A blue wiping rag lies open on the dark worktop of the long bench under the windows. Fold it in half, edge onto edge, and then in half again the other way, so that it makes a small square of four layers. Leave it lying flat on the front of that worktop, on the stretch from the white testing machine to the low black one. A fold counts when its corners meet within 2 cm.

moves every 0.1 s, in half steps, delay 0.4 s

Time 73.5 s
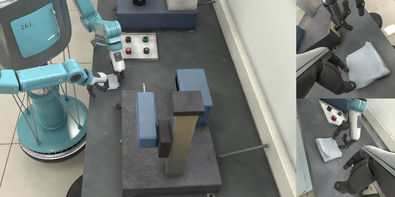C550 R455748462500600500578501562023t515520624i515574626m506544574e376683414 L471758497494599512457487589019t515477624i515429625m507457574e434735571

Lt501488498i501510499m500500497
Lt502483496i502516497
Li501514497m500500497
L500500500t500494499i500506499m500500497
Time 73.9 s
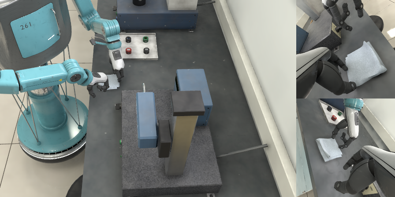C550 R455748462500600500578501562023t515520624i515574626m506544574e376683414 L470758498497600507457492590020t515476624i515425625m507457574e432736575

Lt499501501i499499501m500500497
Lt499503502i499496502m500500497
Lm500500497
hold
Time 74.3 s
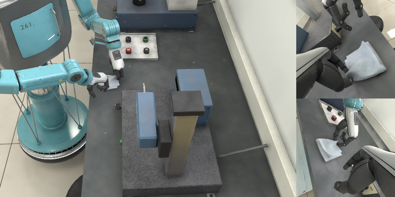C550 R455748462500600500578501562023t515520624i515574626m506544574e376683414 L470759498497600507457492590000t517461621i516441622m507457570e432736575

Lt500501501m500499499
Lt500501501m500500501
Lt500502501i500498501m500500503
hold
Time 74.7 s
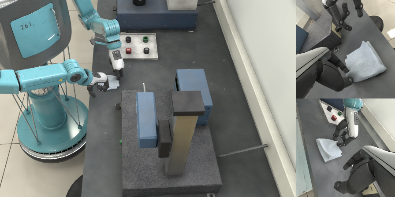C550 R455748462500600500578501562023t515520624i515574626m506544574e376683414 L470759498497600507457492590002t516464623i516437624m507456566e432736575

Lm500500503
Lm499500503
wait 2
L500492500m500500501
L500484500
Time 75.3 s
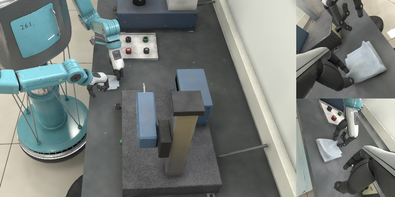C550 R455748462500600500578501562023t515520624i515574626m506544574e376683414 L470758498497600507457492590005t515465624i516435625m506457571e432736575

L500478500m500500501
L500474500t500506500m500500502
L500474500t500512500i500494500m500500502
L500474500
L500484500
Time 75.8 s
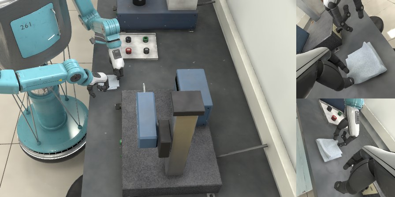C550 R455748462500600500578501562023t515520624i515574626m506544574e376683414 L470756498497600507457492590005t515466624i516435625m506457572e433735574

Li499499500
L500500500
hold
R498502500500498498500
